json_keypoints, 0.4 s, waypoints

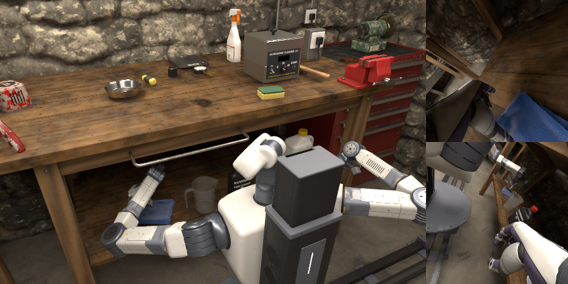R 198 -394 621, 0 -2 -100, 50 87 -1, 30, tips 15 24 125, 21 70 126, 4 69 125, -13 70 121, -28 72 109. L 611 314 490, 1 1 -100, -65 -76 -2, 71, tips 15 12 123, 15 -105 124, 6 -43 77, -9 -39 70, -21 -38 63. Base. Camera -574 456 1477, 79 -35 -50, -41 -91 -2
{"right": {"points": [197.4, -391.7, 740.5, 185.3, -415.5, 620.8, 210.1, -371.8, 620.2], "thumb": [15.0, 24.3, 124.5], "index": [20.8, 69.7, 125.8], "middle": [4.2, 69.3, 125.5], "ring": [-12.6, 69.5, 121.3], "little": [-28.0, 71.9, 109.3]}, "left": {"points": [609.4, 312.4, 610.5, 581.2, 279.4, 489.6, 640.9, 348.3, 491.3], "thumb": [14.9, 12.1, 123.0], "index": [15.4, -104.8, 124.0], "middle": [5.9, -43.4, 76.5], "ring": [-9.4, -39.3, 69.7], "little": [-21.0, -38.2, 63.4]}, "base": [0.0, 0.0, 0.000]}

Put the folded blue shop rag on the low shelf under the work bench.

{"right": {"points": [197.4, -391.7, 740.5, 185.3, -415.5, 620.8, 210.1, -371.9, 620.2], "thumb": [14.9, 23.9, 124.5], "index": [20.8, 70.4, 125.7], "little": [-27.9, 71.8, 109.3]}, "left": {"points": [610.4, 303.9, 611.0, 586.2, 281.1, 490.7, 636.3, 327.3, 491.2], "thumb": [15.0, -5.0, 124.3], "index": [14.9, -90.4, 125.3], "middle": [6.1, -43.2, 74.6], "ring": [-10.4, -40.5, 65.6], "little": [-21.0, -39.4, 59.7]}}
